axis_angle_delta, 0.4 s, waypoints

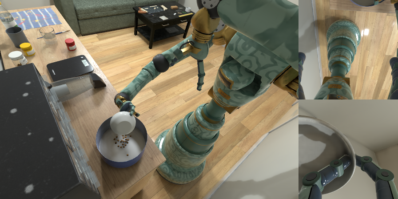R 476 -105 1016, 26 77 58, -82 -13 55, 0, tips 0 -2 95, 0 6 96. L 355 -44 1193, 0 0 -100, 0 -100 0, 83, tips 0 50 96, 0 -49 97. Camera 615 112 1436, -43 -44 -78, -81 58 12

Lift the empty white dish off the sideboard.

right position: -0.1 -0.3 0.3; rotation: 0.94 -0.33 -0.01 5.1; thumb: 0.0 2.3 -1.9; index: 0.0 -3.4 -3.6
left position: 0.0 0.0 0.0
